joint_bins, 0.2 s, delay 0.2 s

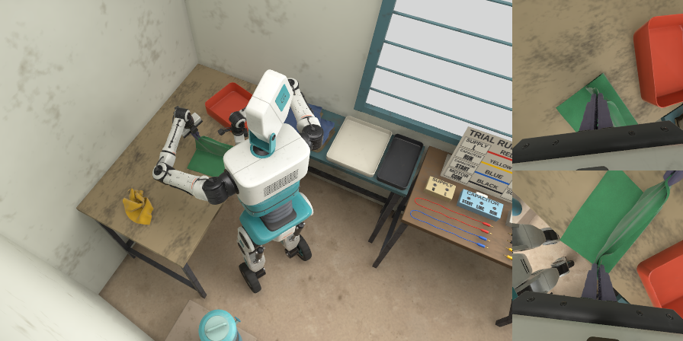R joints 87 20 -94 115 82 -87 27, 359 -28 932, 7 0 -100, 92 -38 6, 5. L joints 66 29 -61 86 69 -91 -120, 550 124 932, 13 -19 -97, 19 -96 21, 3. Torso joints 399. Base. Camera -698 445 2596, 46 -24 -85, -53 -85 -4

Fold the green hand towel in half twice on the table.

135 139 136 123 139 121 126 7 136 117 131 120 124 127 144 0 128 128 128 128
